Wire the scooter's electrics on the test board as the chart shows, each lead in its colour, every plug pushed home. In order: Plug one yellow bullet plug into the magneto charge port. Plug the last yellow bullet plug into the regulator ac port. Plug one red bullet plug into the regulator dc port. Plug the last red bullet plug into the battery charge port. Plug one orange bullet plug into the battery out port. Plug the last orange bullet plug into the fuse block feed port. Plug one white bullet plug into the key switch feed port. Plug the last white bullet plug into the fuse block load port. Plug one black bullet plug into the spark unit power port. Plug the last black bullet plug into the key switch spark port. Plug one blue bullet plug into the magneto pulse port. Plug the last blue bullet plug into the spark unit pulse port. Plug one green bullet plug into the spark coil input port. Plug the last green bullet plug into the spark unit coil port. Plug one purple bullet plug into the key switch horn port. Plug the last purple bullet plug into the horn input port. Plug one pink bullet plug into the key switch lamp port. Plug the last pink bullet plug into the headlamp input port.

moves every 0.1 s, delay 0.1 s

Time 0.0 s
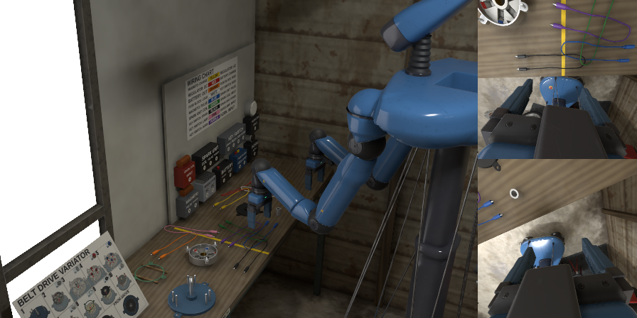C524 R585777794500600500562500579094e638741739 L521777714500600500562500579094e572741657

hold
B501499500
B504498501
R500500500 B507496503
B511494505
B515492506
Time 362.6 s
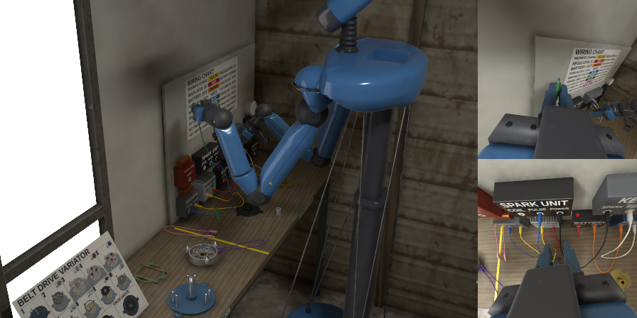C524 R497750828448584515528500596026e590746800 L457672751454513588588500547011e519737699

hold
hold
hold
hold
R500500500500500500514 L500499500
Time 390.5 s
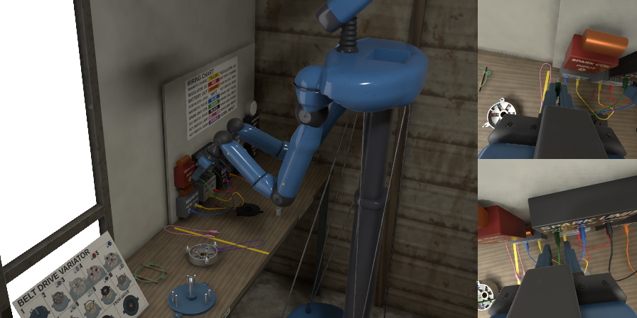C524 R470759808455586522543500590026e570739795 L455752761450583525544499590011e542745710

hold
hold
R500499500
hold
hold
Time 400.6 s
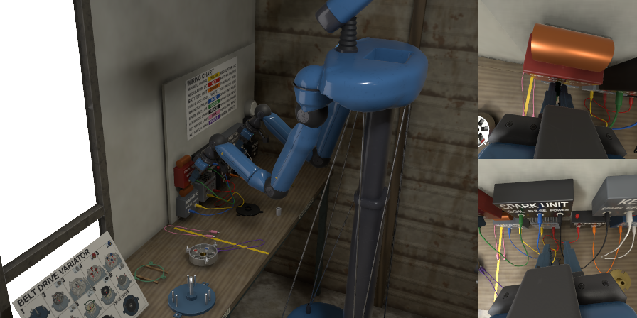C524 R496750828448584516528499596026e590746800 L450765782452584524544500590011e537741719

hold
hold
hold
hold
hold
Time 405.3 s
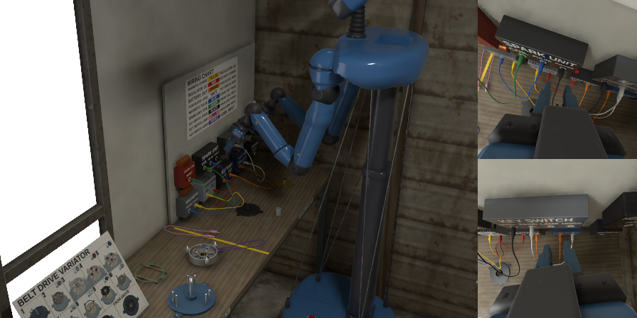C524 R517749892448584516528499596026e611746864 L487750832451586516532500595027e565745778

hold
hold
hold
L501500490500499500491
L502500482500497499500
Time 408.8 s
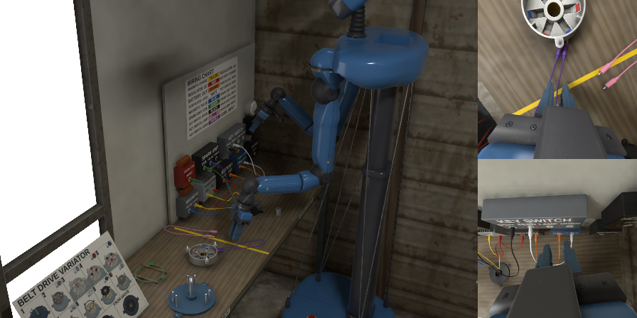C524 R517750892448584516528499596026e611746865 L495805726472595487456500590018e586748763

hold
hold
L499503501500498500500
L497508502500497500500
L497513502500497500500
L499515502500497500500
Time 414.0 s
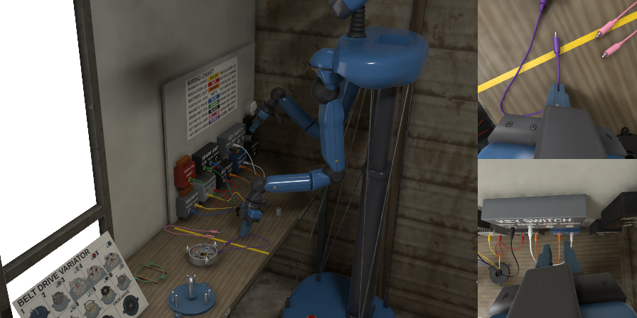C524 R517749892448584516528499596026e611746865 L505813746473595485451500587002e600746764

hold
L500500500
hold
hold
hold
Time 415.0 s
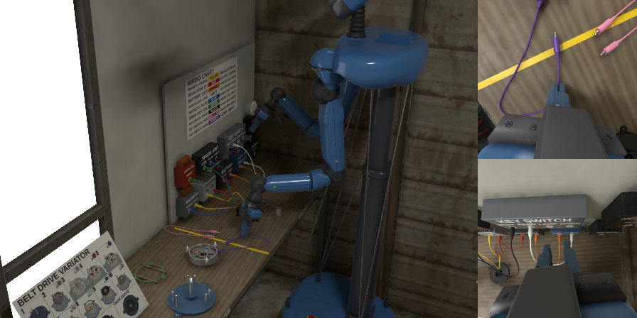C524 R517749892448584516528499596026e611746865 L505813746473595485451500587002e600746763

hold
L500500500500500500524
hold
hold
hold
hold
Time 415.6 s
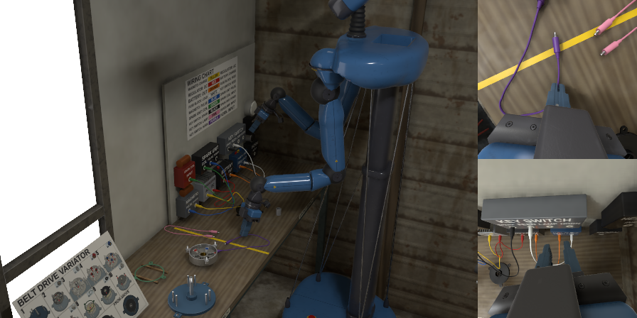C524 R517750892448584516528499596026e611746865 L505813746473595485451500587008e600746763

hold
hold
hold
hold
hold
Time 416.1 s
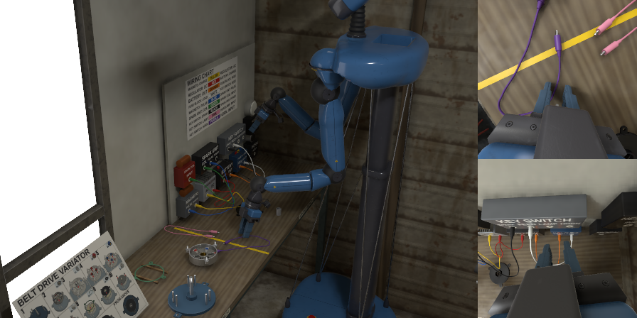C524 R517750892448584516528499596026e611746865 L505813746473595485451500587026e600746763

L499494499
L496489497
L492486494500499501500
L487484491499498502500
L484486489498495503500
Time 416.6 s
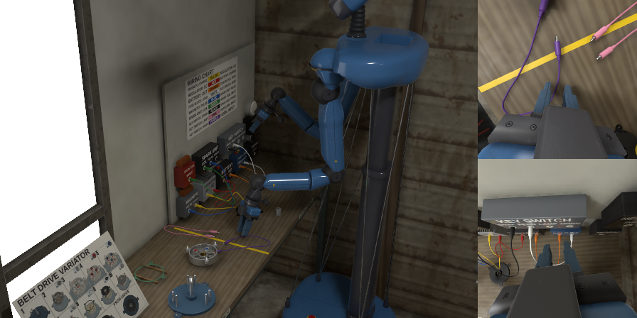C524 R517749892448584516528499596026e611746865 L503808744472595485451499587026e598747764

L483490487497492504500
L485493488497491505500
L487494490496491506500
L490496492496491505500
L490497492496491505500
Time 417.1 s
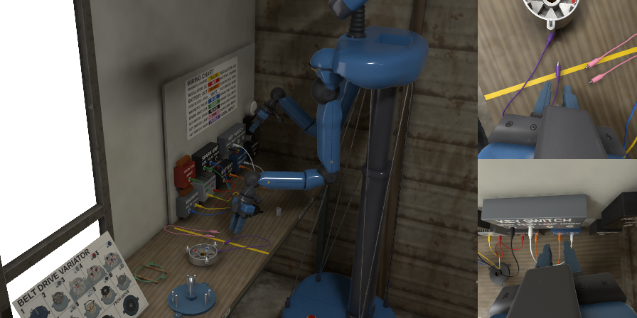C524 R517750892448584516528499596026e611746865 L495804738467591475438500579026e593747763

L491498493496491505500
L493499494497493504500
L495499495497495503500
L497499497498496502500
hold
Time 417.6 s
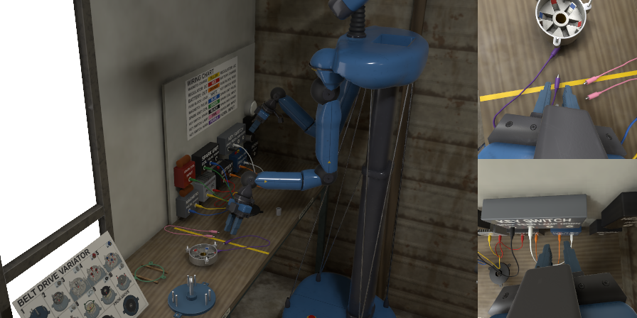C524 R517750892448584516528499596026e611746865 L491803735465587465428499569026e591748762

hold
hold
L499505499
L497511498500500499500
L496515497
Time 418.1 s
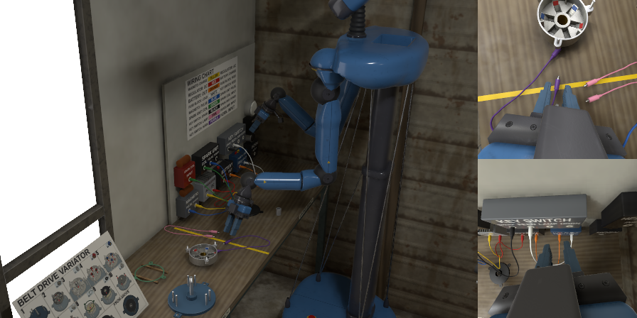C524 R517749892448584516528499596026e611746865 L490805734466587464427500569026e590748762

L497517498
L499516499500501500500
L500511499
L500506499
L500501500
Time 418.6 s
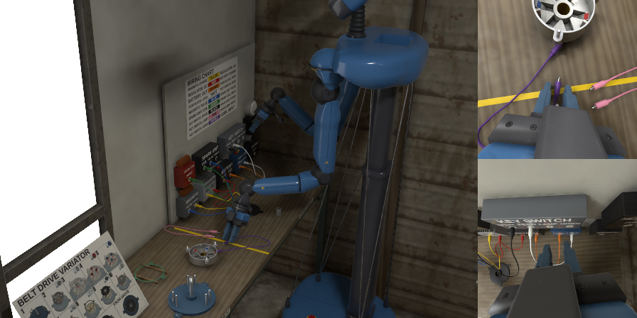C524 R517749892448584516528499596026e611746865 L489812733465587464428500569026e588748762

hold
hold
hold
L500501500
hold
hold
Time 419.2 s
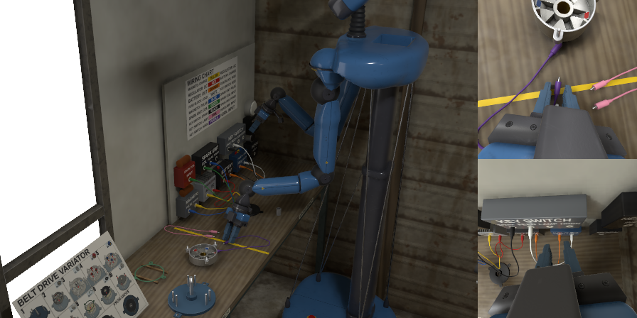C524 R517749892448584516528499596026e611746865 L489813733465587464428500569026e588748762

L500500500
L500501500
hold
hold
L500501500
hold
L500500500
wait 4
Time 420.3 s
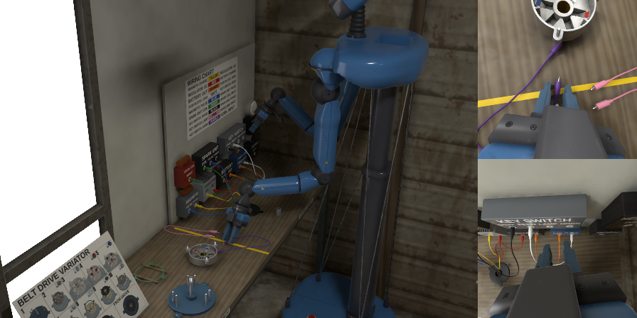C524 R517749892448584516528499596026e611746865 L489813733465587464428500569026e588748762

hold
L500500499500500500474
hold
hold
L500500500
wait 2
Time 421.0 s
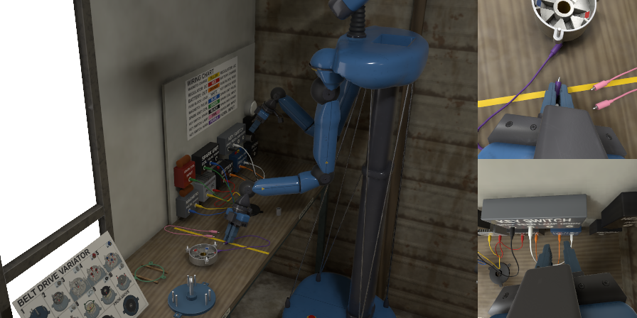C524 R517749892448584516528499596026e611746865 L489813733465587464428500569011e588748762

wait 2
L500494500
L501486499500501500500
L501479498500502500500
L501474496499503500500
L501471493499505500500
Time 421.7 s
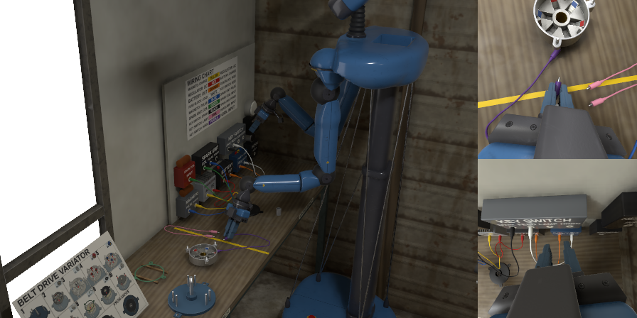C524 R517750892448584516528499596026e611746865 L489804732464587465430500571011e590748762

L501470490500507500500
L500471486500510500500
L500474484499512500500
L500477484499512501500
L501479484499512502500
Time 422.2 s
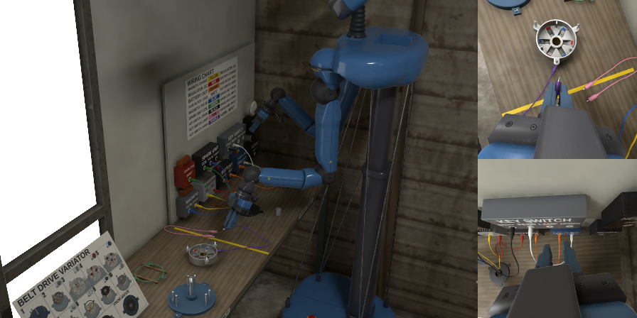C524 R517750892448584516528499596026e611746865 L490789725457586472445500584011e591748764

L501479483499513502500
L501478483499513501500
L500477482499512501500
L499476481499512502500
L500475481499512502500
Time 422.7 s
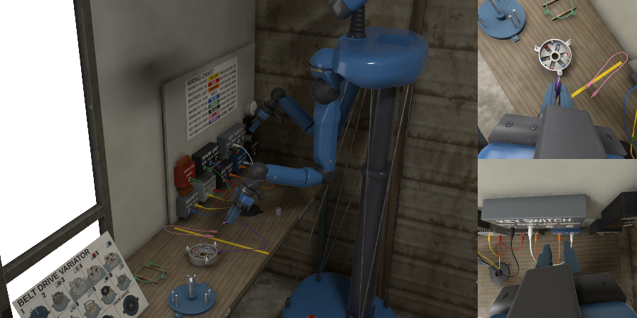C524 R517750892448584516528499596026e611746865 L490777715449584482467500594011e587748764

L501474480499511502500
L501474479499511502500
L501474479499510503500
L501474480500510503500
L501473481500510503500
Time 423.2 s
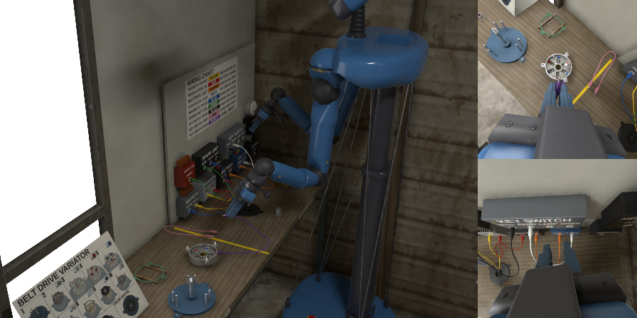C524 R517750892448584516528499596026e611746865 L491762704442581493488500599011e579748757

L500472482500509504500
L499471485500509505500
L497469488500509506500
L495467491500508507500
L494467493500507508500
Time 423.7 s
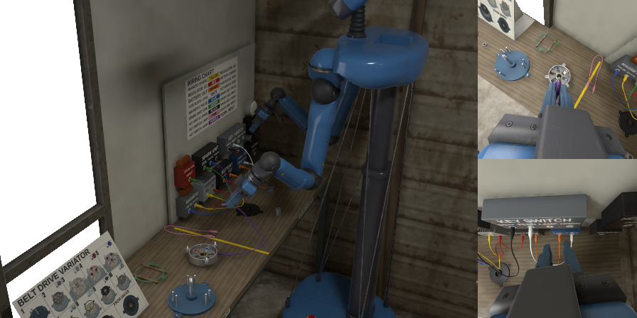C524 R517749892448584516528499596026e611746865 L490746697434575503505500600011e571746746

L493468494501507510500
L493470495502507511500
L493471496502506512500
L493471498502504512500
L493473499502504512500
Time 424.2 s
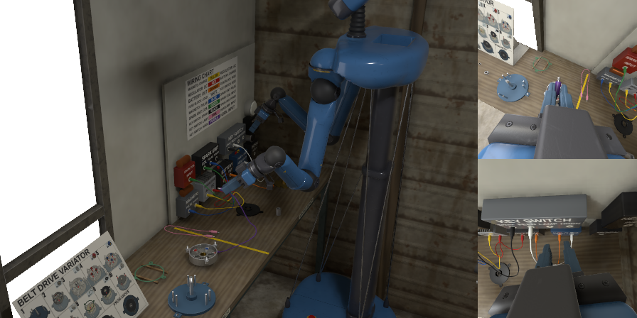C524 R517749892448584516528499596026e611746865 L486729694421559513516500599011e568743738

L493476501502503511500
L494481501502502510500
L496485501501502508500
L497490501501501505500
L498495501
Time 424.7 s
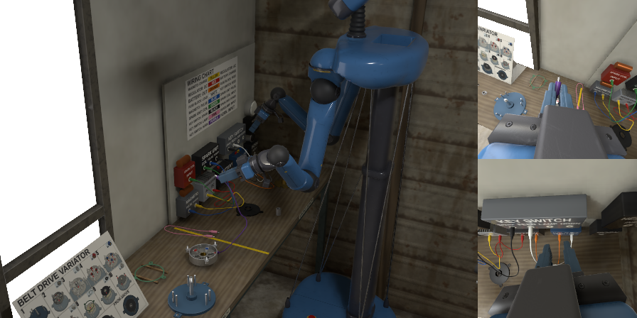C524 R517750892448584516528499596026e611746865 L483719694413545518520500598011e568743736

L500498501500500501500
hold
L500500500
hold
L500499500
L500497500501501501500
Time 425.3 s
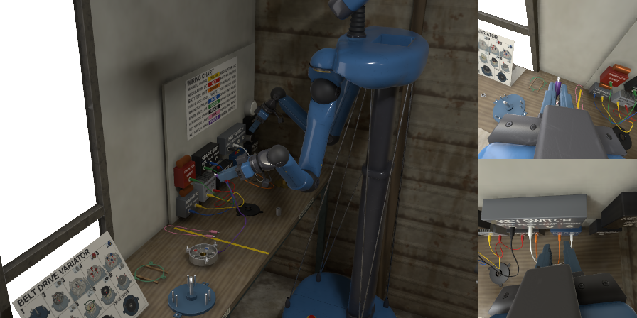C524 R517749892448584516528499596026e611746865 L483719695412545518520500598011e568743737

L500494500
L500493499501500502500
L500493499500500502500
L500494500500501502500
L500494501
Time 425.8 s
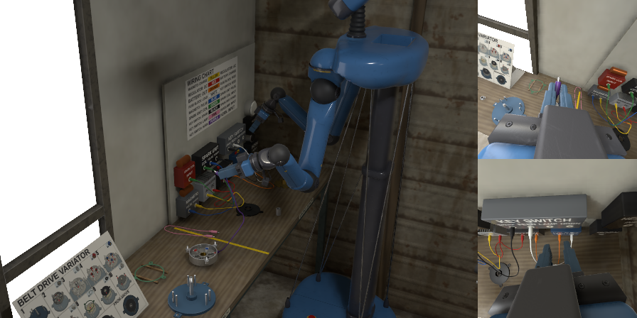C524 R517749892448584516528499596026e611746865 L483715695411541520522500598011e567742735

L500494500501501502500
L499494500
L499494500501500502500
L500493501
L500493500500501502500
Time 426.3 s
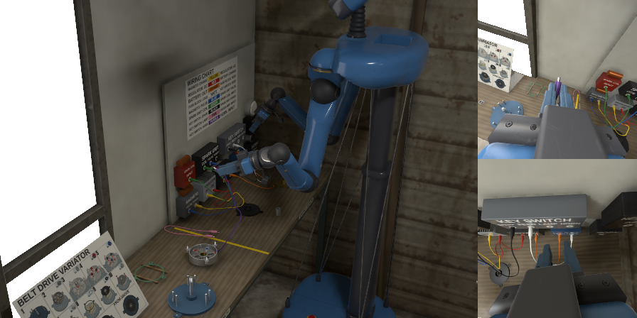C524 R517749892448584516528499596026e611746865 L482712695410538521522499597011e567742734

L500494500500501502500
L500494500
L499494501501500502500
L499494501
L500494500500501502500
